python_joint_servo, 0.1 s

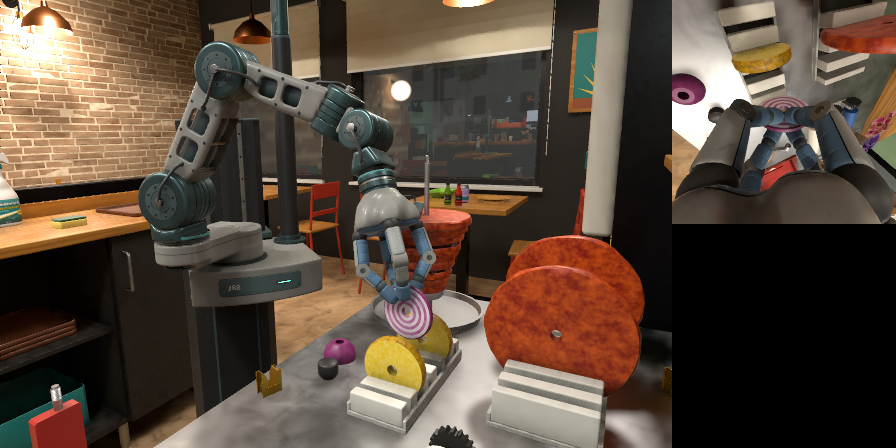R joints 42 -98 22 100 25 39 53, 539 201 153, 42 3 -91, 87 -30 39, 9, tips 0 -14 154, 14 0 156, 0 15 156, -14 0 156. Torso joints 564. Base. Camera 1122 -96 382, -93 31 -19, 32 95 -3
arm.servo_j([0.735, -1.706, 0.384, 1.738, 0.438, 0.684, 0.933])
arm.gripper.move(0.009)
arm.move_thumb(0.000, -0.014, 0.154)
arm.move_index(0.014, 0.000, 0.156)
arm.move_middle(0.000, 0.015, 0.156)
arm.move_ring(-0.014, 0.000, 0.156)
torso.move(0.564)
base.move(0.000, 0.000, 0.000)

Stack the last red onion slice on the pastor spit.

arm.servo_j([0.856, -1.663, 0.280, 1.729, 0.085, 0.686, 1.161])
arm.gripper.move(0.000)
arm.move_thumb(0.000, 0.010, 0.138)
arm.move_index(-0.028, 0.000, 0.121)
arm.move_middle(0.000, -0.024, 0.124)
arm.move_ring(0.027, 0.000, 0.122)
